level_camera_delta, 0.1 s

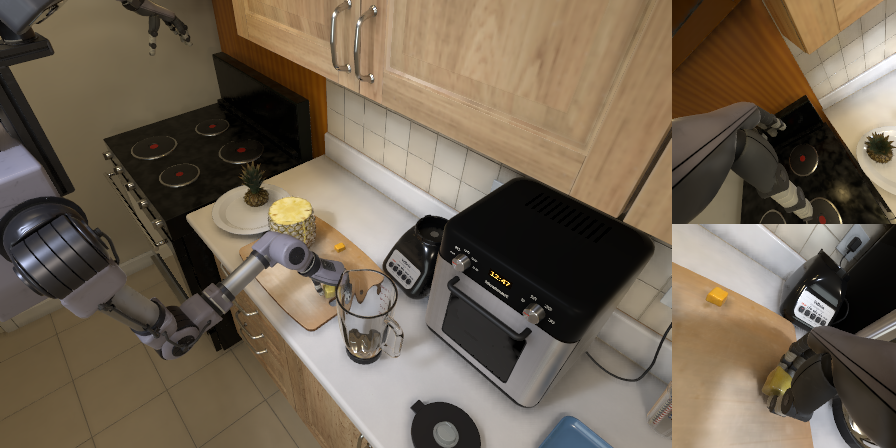R -29 898 743, 0 100 0, 96 0 28, 31, tips 15 19 124, 22 68 126, 5 62 126, -12 62 122, -31 63 110. L -505 410 1281, 0 100 0, -69 0 -72, 96, tips 15 12 123, 26 -105 124, 5 -106 125, -16 -106 122, -40 -102 103. Base. Camera 1841, -1 66 75, 100 2 0

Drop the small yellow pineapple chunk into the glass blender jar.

R500500500500500500483t500510499i500495499m500500499r500498500l501497500
